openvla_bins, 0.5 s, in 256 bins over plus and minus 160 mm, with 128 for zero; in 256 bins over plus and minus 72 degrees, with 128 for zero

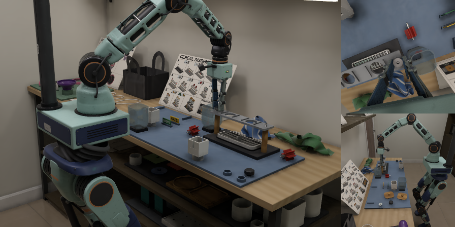R 200 -36 1822, -1 95 30, -55 -26 80, 27. Base. Camera 669, 1 -95 -30

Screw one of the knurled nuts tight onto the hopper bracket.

128 128 127 128 198 150 42 128 128 128
